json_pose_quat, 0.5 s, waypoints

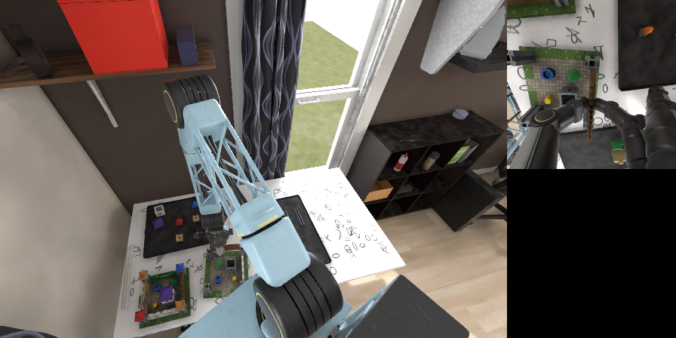R 485 -33 132, 3 -5 -100, 83 -55 5, 2, tips 0 -14 175, 30 105 172, 0 11 177, -30 95 176. Base. Camera 4 154 1167, 55 -43 -72, -62 -79 0
{"arm": {"position": [0.485, -0.033, 0.132], "rotation": [0.028, 0.880, 0.474, 0.001], "gripper": 0.002, "thumb": [0.000, -0.014, 0.175], "index": [0.030, 0.105, 0.172], "middle": [0.000, 0.011, 0.177], "ring": [-0.030, 0.095, 0.176]}, "base": [0.000, 0.000, 0.000]}

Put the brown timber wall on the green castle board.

{"arm": {"position": [0.486, -0.033, 0.125], "gripper": 0.000, "thumb": [0.000, 0.000, 0.169], "index": [0.030, 0.108, 0.170], "middle": [0.000, -0.011, 0.166]}}
